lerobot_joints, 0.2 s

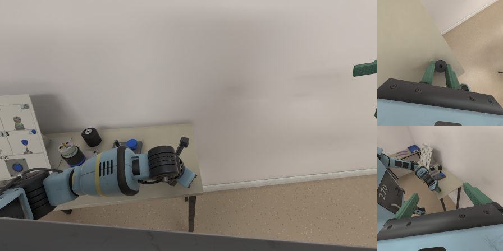R joints 62 87 -34 116 -35 62 -52, 365 -285 434, 24 88 -41, 97 -24 4, 110. L joints 53 27 -74 112 -146 78 42, 399 36 33, 35 -24 -91, -57 -82 0, 26. Torso joints 515. Base. Head 4 46. Camera 95 5 601, 69 5 -72, 7 -100 0
{"right_j1.pos": 61.8, "right_j2.pos": 87.1, "right_j3.pos": -33.8, "right_j4.pos": 116.0, "right_j5.pos": -34.8, "right_j6.pos": 61.8, "right_j7.pos": -52.5, "right_grip.pos": 100, "left_j1.pos": 52.8, "left_j2.pos": 27.3, "left_j3.pos": -74.0, "left_j4.pos": 111.6, "left_j5.pos": -146.0, "left_j6.pos": 78.1, "left_j7.pos": 41.7, "left_grip.pos": 24, "t1.pos": 515.0, "forward.pos": 0.0, "left.pos": 0.0, "turn_left.pos": 0.0, "pan.pos": 4.0, "tilt.pos": 46.0}

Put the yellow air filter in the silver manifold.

{"right_j1.pos": 61.9, "right_j2.pos": 87.1, "right_j3.pos": -33.8, "right_j4.pos": 116.1, "right_j5.pos": -34.9, "right_j6.pos": 61.8, "right_j7.pos": -52.4, "right_grip.pos": 100, "left_j1.pos": 54.2, "left_j2.pos": 29.8, "left_j3.pos": -71.3, "left_j4.pos": 116.3, "left_j5.pos": -143.9, "left_j6.pos": 82.7, "left_j7.pos": 44.6, "left_grip.pos": 0, "t1.pos": 515.1, "forward.pos": -0.2, "left.pos": 0.2, "turn_left.pos": 0.0, "pan.pos": 4.0, "tilt.pos": 46.0}
